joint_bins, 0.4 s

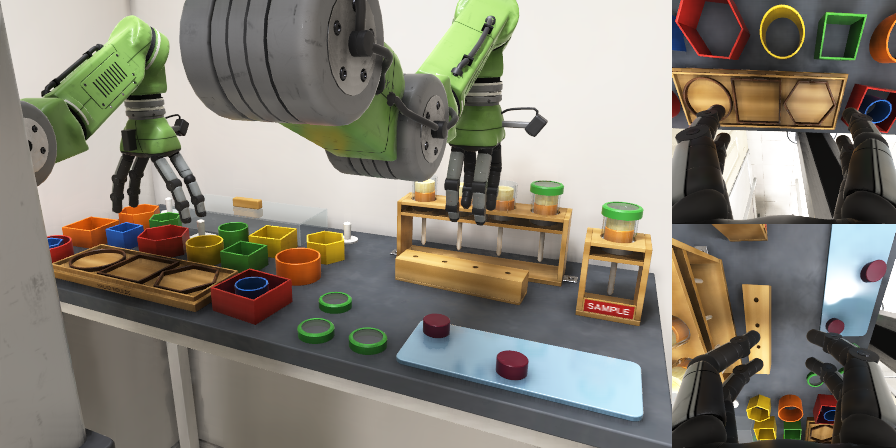R joints 4 -4 57 62 117 151 -67, 520 -230 158, 1 0 -100, -100 0 -1, 51, tips 19 -34 147, 18 34 147, -18 34 146, -18 -34 147. L joints 12 -34 66 83 115 154 -167, 393 263 137, 0 0 -100, 0 -100 0, 126, tips 18 74 147, 18 -74 147, -18 -74 147, -18 74 147. Torso joints 820. Base. Camera -251 -391 387, 85 43 -31, 44 -90 -2

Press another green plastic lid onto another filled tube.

109 73 124 184 134 121 153 104 128 128 128 128 128 128 128 128 128 128 128 128 128 128 128 128 128 128 128 255 128 128 128 128 128 128 128 128 128 128 128 128 128 128 128 128
